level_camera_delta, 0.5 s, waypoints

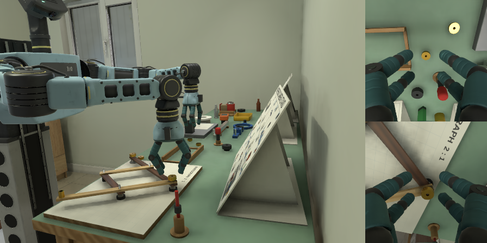R -46 267 690, 0 100 0, 100 0 -1, 37, tips 19 -27 131, 19 26 131, -19 27 131, -19 -26 131. L 31 234 1117, -1 100 0, 42 0 91, 36, tips 19 26 131, 19 -26 131, -19 -26 131, -19 26 131. Base. Camera 326, -1 20 98, 100 5 0

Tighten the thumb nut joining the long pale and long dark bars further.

R502503498500487500499t500500500i500501499m500500500r500500500 L500501500499502500501t500500500i500501500m500500500r500501500 B499500500
